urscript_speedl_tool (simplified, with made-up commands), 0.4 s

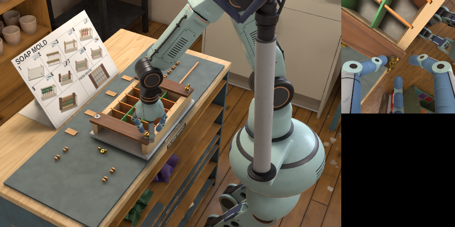R -55 1050 1093, 0 100 2, 92 1 -40, 47, tips 0 -31 146, 27 15 146, -27 16 146. Base. Camera 1168, 1 66 75, 100 -1 0

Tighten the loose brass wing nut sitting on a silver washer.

speedl(in_tool([0.041, 0.049, 0.000, -0.01, -0.02, 0.00]), a=5)
rq_move(170)
set_thumb([0.000, 0.000, 0.000])
set_index([0.000, 0.000, 0.000])
set_middle([0.000, 0.000, 0.000])
set_base([0.000, 0.000, 0.000])
